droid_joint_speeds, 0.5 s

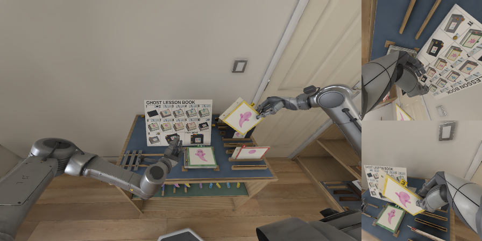R joints -4 65 30 119 91 -77 44, 499 -472 1099, 2 65 -76, 98 -15 -10, 0, tips 17 41 134, 25 57 136, 7 57 135, -11 55 131. L joints 65 32 -108 122 -25 -71 -70, 523 -86 981, 78 -56 27, -19 20 96, 36, tips 14 -24 134, 26 -76 135, 7 -77 136, -11 -43 71. Torso joints 758. Base. Head -12 41. Camera 137 -20 1464, 73 -15 -66, -20 -98 0

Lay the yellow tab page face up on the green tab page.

[0.12, -0.05, -0.16, 0.00, 0.06, 0.05, 0.15, 1.00, 0.000, 0.000, 0.000, 0.000, 0.000, 0.000, 0.000, 0.000, 0.000, 0.000, 0.000, 0.000, 0.18, 0.05, -0.18, -0.10, -0.22, 0.14, -0.27, 0.65, 0.000, 0.000, 0.000, 0.000, 0.000, 0.000, 0.000, 0.000, 0.000, 0.000, 0.000, 0.000, 0.000, 0.000, 0.000, 0.000, 0.00, 0.00]
